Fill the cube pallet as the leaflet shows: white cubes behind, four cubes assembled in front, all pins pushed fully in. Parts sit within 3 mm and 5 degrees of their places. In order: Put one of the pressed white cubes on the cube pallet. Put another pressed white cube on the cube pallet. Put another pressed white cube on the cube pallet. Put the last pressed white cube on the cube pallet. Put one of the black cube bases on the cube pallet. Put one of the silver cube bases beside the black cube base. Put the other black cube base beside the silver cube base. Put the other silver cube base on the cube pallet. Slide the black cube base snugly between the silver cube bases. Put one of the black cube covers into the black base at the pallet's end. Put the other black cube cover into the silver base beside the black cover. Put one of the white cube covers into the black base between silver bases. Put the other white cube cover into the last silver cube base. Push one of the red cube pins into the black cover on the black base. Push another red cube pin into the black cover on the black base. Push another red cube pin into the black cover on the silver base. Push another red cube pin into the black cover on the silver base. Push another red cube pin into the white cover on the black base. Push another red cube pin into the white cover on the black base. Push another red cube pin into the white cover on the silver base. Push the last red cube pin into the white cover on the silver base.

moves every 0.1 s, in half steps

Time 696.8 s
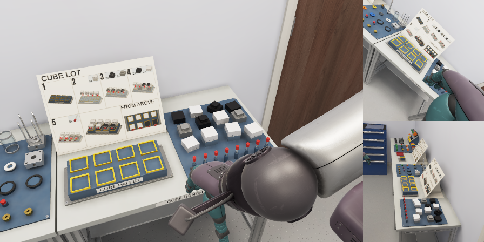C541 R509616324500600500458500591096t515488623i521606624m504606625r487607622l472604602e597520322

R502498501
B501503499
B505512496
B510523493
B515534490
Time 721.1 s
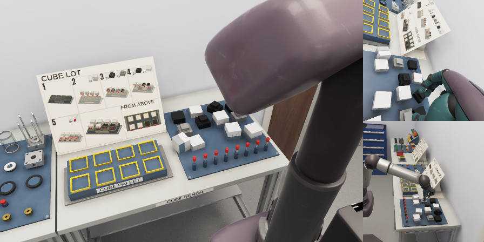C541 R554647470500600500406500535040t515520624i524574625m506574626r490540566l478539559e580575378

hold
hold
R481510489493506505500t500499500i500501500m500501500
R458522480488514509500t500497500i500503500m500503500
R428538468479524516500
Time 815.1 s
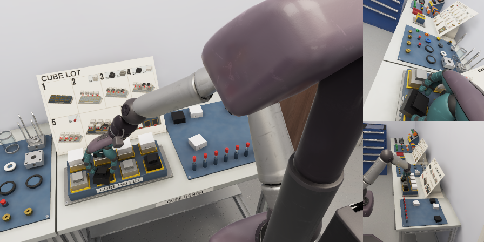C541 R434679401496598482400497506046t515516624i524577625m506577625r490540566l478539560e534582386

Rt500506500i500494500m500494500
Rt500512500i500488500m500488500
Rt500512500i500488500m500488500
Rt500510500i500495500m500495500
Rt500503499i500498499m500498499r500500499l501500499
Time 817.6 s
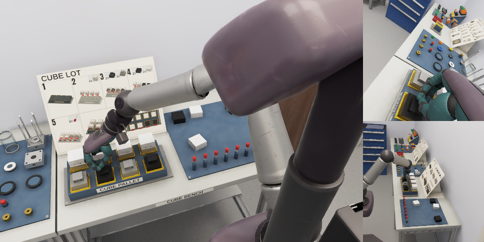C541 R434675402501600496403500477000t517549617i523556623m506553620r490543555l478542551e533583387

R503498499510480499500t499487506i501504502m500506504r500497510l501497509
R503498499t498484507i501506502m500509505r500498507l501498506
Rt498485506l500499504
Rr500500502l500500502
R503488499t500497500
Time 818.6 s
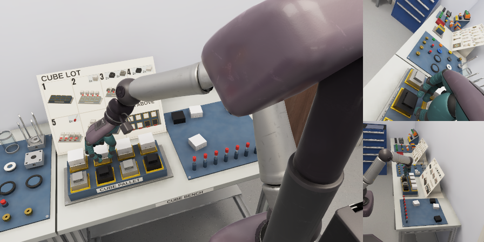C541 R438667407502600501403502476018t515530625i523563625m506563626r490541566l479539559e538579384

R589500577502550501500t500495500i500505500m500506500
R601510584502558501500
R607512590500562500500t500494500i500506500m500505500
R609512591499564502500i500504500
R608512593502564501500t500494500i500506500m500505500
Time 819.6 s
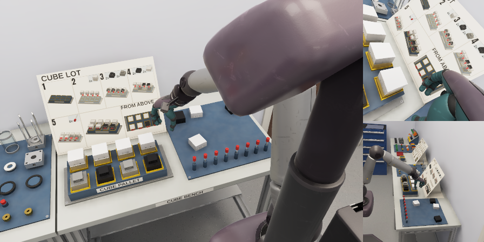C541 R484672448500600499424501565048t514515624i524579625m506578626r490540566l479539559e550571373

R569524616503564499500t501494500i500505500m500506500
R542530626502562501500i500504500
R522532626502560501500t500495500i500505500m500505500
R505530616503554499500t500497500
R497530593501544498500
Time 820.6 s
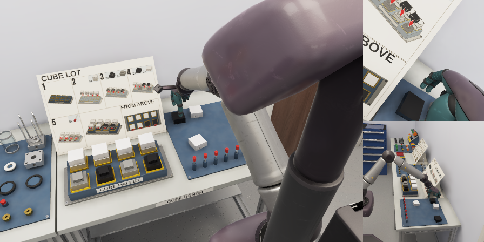C541 R493684485500600500476500597064t515507624i524586625m506586626r490540566l479539559e525586386

hold
hold
hold
R502520497
R502542497500502500500
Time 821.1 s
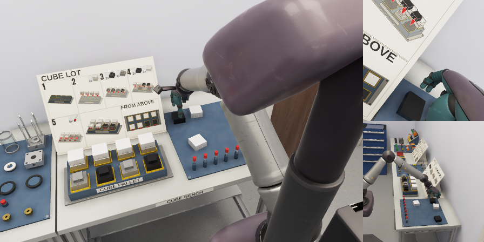C541 R493687484500600500476500597064t515507624i524586625m506586626r490540566l479539559e525587387

R502554497
R501546498
R501528498
R504512498
hold
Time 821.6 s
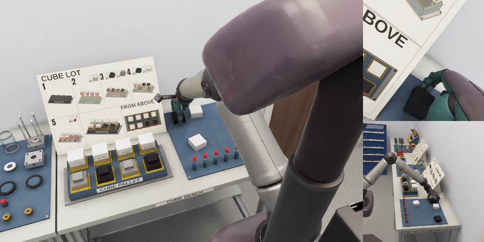C541 R493694484500600500477500597064t515507624i524586625m506586626r490540566l479539559e522590389

Rt500506500i500494500m500494500
Rt500512500i500488500m500488500
Rt500512500i500488500m500488500
Rt500509500i500495500m500494500
Rt500504500m500497499
Rt501516497i499492498m500492497r500501498l500500498
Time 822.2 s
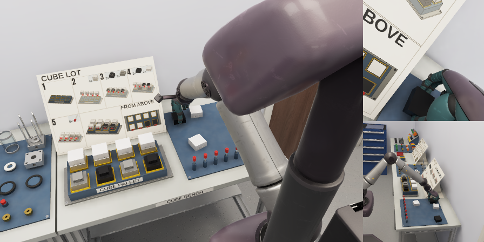C541 R493695484500600500477500597047t515515625i524577626m506577626r490540566l479539559e523590389

Rt502528493i499486497m500487495r500500497
Rt503531492i499485497m500485495r500500497l501500497
Rt503533491i499483497m499483495r500500497
Rr500500497l501501498
Rr500500497l501501498
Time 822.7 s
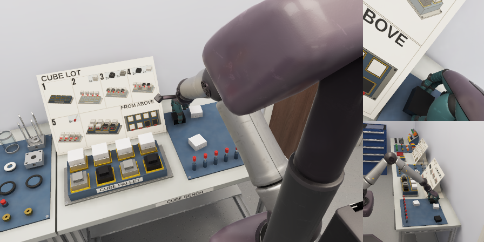C541 R493695484500600500477500597044t515517625i524576625m506576625r490540562l479540556e523590390

Rr500500497l500500498
Ri498483496l500500498
Rr500501497l500500498
R503494499
R501470498t502531491m500484495l500501498
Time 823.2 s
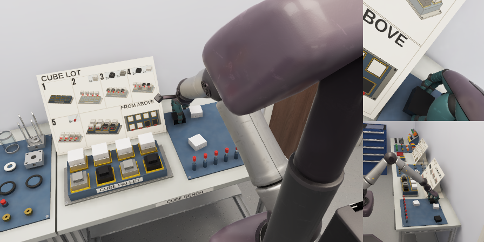C541 R493694484500600500477500597044t515517625i524575625m506576625r491541557l479540552e523590389

R502444492i498484497r499501499
R504428470
R504428442500498500500
R504438412500496500500r500502499l500501500
R505450392
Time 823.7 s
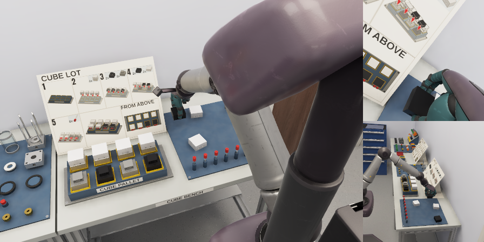C541 R493681475500600500476500597044t515517624i524576625m506576625r490542556l478541551e526581378

R498460379500496500500
R487464375
R473468376498496499500
R462470378498496499500
R451472381
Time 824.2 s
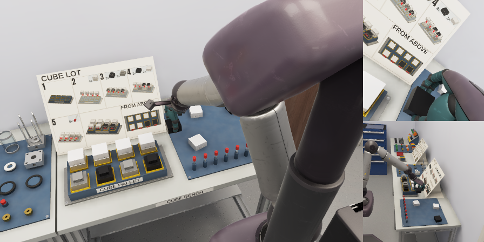C541 R488672445500600500473500596044t515517624i523575625m506576625r490543556l478542551e529571355

R445474383500496500500e503486407
R442474385
R442476388500496500500
R450484399
R457496415498496499500
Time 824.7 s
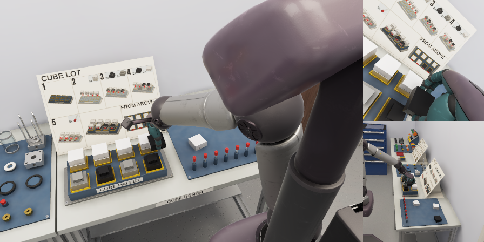C541 R475668421500600501471499596044t515517624i523575625m506576625r490543556l478542551e531568336

R473516443
R484532468
R494528487
R499514495499500502500
R503502499
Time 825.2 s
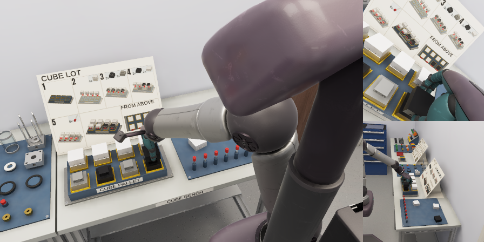C541 R472672415500600500470500595044t515517624i523575625m506576625r490543556l478542551e528570333

hold
hold
R502504501
R502510501
R502516501499502502500
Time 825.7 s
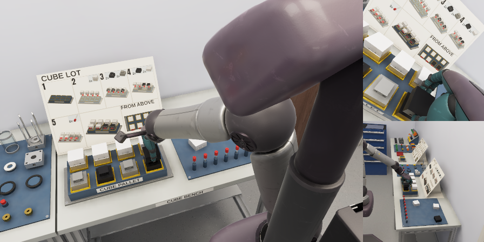C541 R472674415500600500470500595044t515517624i523575625m506576625r490543556l478542551e528570333

R503520499
R501524498
R501524498t502524495i499487498m500488497
R503516499t501508499i500496499m500496499
R503508499t500499500i500501500m500501500
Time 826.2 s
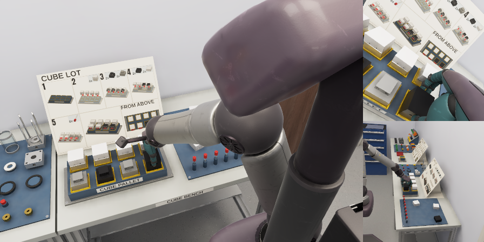C541 R472679415499600499471500596046t515515624i524576625m507576625r490543556l478542551e524572333

Rt500497500i500503500m500503500
Rt500496500i500505500m500505500
R503500499t500493500i500508500m500508500r500498503l501498502
Rt500496500i500505500m500505500r500499503l500499503
Rm500502500r500498506l500498505
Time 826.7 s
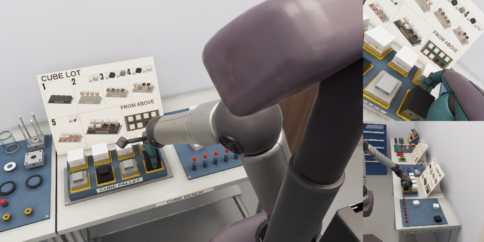C541 R472679415499600499471500596060t515509624i524584626m507584625r490542559l478541554e523572334

Rt500501500r500499504
hold
Rr500500502l501500502
Rr500500502
Rr500500502l500500502
Rr500500502l500500502
R503494499
R504472500
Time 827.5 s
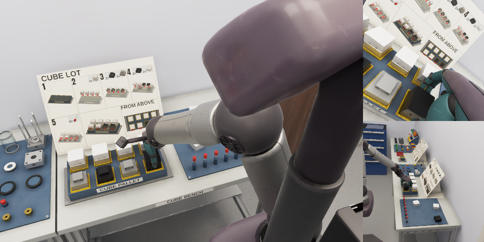C541 R472678415499600499471500596059t515510624i524584626m507584625r490541565l478539559e524572334

R509450505r500499501
R524446523502498501500
R542456543
R567480569500496500500
R583498585500496500500m500501500
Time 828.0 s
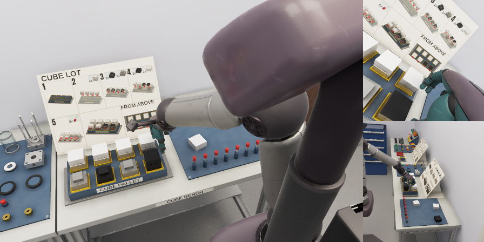C541 R480670424499600500469500595059t515510624i524584626m507584625r490540566l478539560e533568337

R597510600500494500500e516498565
R603514606500494500500t500499500i500501500e510502571
R607516610501494498500e510506578
R609516611503494499500e514508584
R608514609503494499500e522512586
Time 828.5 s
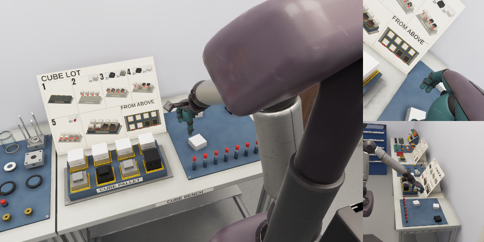C541 R503674448500600500465500594061t515509624i524585626m507585625r490540566l478539560e536568354

R606514605502494501500t500499500i500501500m500501500e531514590
R604512604502494501500
R606514608502494501500t500499500
R608514609503494499500
R610516610501494498500t500499500i500501500m500501500
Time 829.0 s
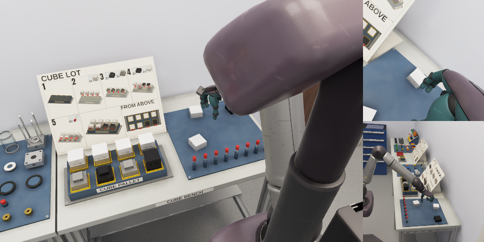C541 R527677473500600500460500592062t515508624i524585626m507585625r490540566l478539560e544573375

R610514610500494500500
R608514609502494501500t500499500
R600514599502496501500
R585514584502496501500
R562520561
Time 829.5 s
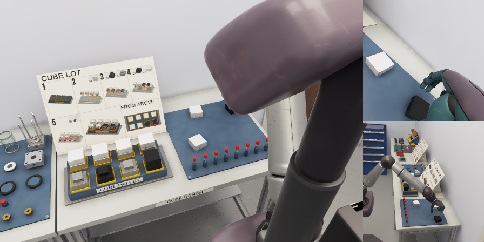C541 R549681496500600500457500590064t515508624i524586626m507586625r490540566l478539560e555584395

R538528538
R519524518
hold
hold
hold
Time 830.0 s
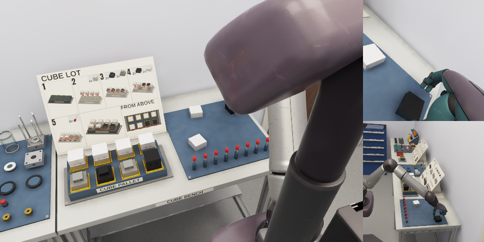C541 R552685500500600500456500590064t515508624i524586626m507586625r490540566l478539560e558589400

R499520497501500498500e495508509
R500542496e498516515
R500554496
R501548498
R501530498
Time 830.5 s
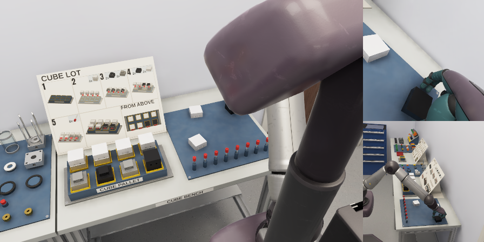C541 R552693499500600500456500590064t515508624i524586626m507586625r490540566l478539560e558591403

hold
hold
Rt500506500i500495500m500494500
Rt500512500i500489500m500488500
Rt500512500i500488500m500488500
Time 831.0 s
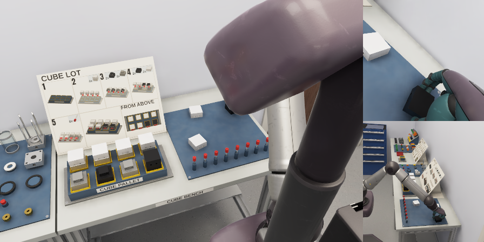C541 R552695499500600500456500590048t515515624i524578626m507578625r490540566l478539560e559592404

Rt500501500i500499500m500499500
Rt501508499i499498499m499497499r500500499l500500499
Rt502521496i499492498m499492497r500500497l500500497
Rt502531492i499485497m499486495l501500497
Rm500486496r500500497
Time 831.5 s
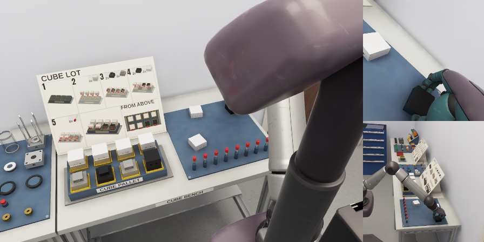C541 R552695499500600500456500590044t515518624i524577625m506577625r490540563l479539557e559592404

Rt502531492i499483497m500483496r500500497l501501498
Rr500500497l501500498
Rr500500497l500500498
Rr500500497l500500498
hold
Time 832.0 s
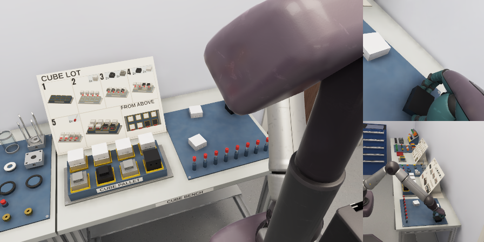C541 R552695499500600500456500590044t515517624i524576625m507576625r491540559l479540553e559592404

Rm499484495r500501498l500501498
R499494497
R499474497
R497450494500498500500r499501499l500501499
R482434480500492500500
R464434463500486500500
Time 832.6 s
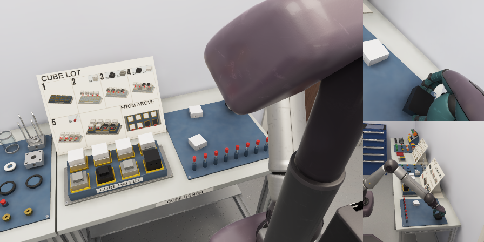C541 R551688498500600500455500589044t515517624i524576625m506576625r490541557l478542552e558589400

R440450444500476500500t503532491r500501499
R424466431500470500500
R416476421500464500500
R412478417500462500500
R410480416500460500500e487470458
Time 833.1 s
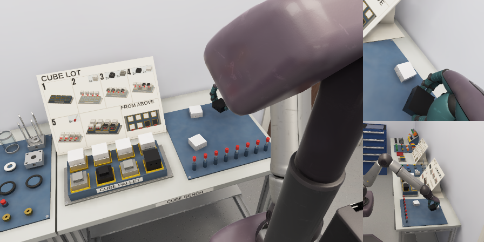C541 R534680483501600501435500576044t515517624i524576625m506576625r490542556l478542551e556580390

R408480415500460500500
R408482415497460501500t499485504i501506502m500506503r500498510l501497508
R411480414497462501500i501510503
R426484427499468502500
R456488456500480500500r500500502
